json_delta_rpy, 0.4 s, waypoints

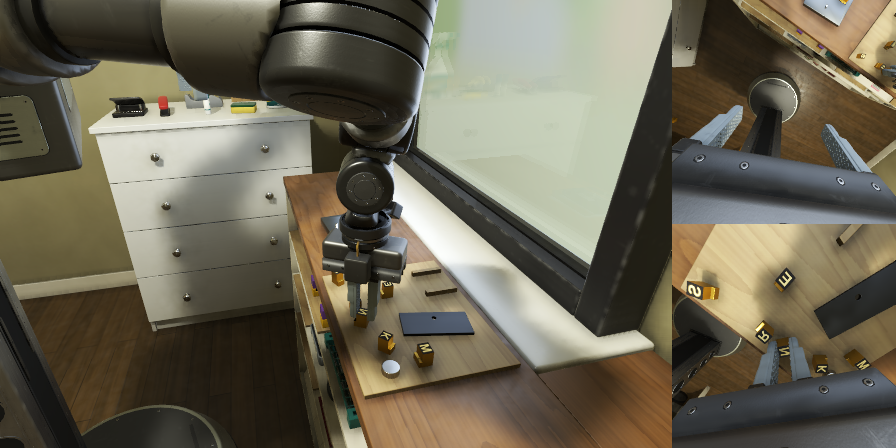R 443 -381 34, 0 0 -100, 65 -76 0, 15. L 315 -35 323, 0 0 -100, 0 -100 0, 110. Camera 172 -784 424, 44 78 -45, 87 -50 -2

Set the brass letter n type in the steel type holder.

{"right": {"position": {"x": 2.3, "y": 3.4, "z": 24.4}, "grip": 0.08}, "left": {"position": {"x": 0.1, "y": 0.1, "z": 0.0}}}
